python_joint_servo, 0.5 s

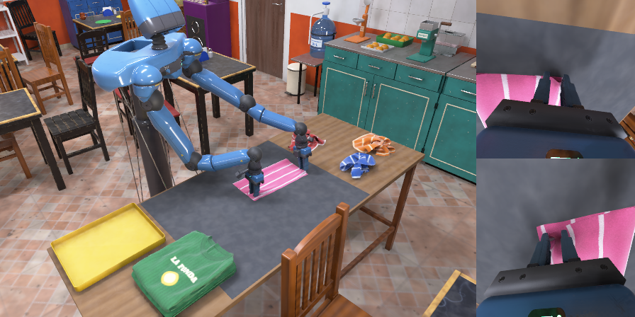R joints -8 22 88 -3 -110 -48, 555 -164 821, 0 -6 -100, -82 58 -3, 24. L joints -6 59 21 7 -68 -121, 752 122 825, 18 -13 -97, 80 -56 22, 24. Torso joints 631. Base. Camera 989 -1508 1981, -30 78 -56, 94 34 -3
right.servo_j([-0.135, 0.379, 1.539, -0.061, -1.927, -0.840])
right.gripper.move(0.024)
left.servo_j([-0.101, 1.023, 0.364, 0.122, -1.192, -2.117])
left.gripper.move(0.024)
torso.move(0.631)
base.move(0.000, 0.000, 0.000)

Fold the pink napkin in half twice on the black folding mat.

right.servo_j([-0.137, 0.382, 1.540, -0.116, -1.876, -0.852])
left.servo_j([-0.102, 1.014, 0.378, 0.160, -1.131, -2.131])
torso.move(0.629)
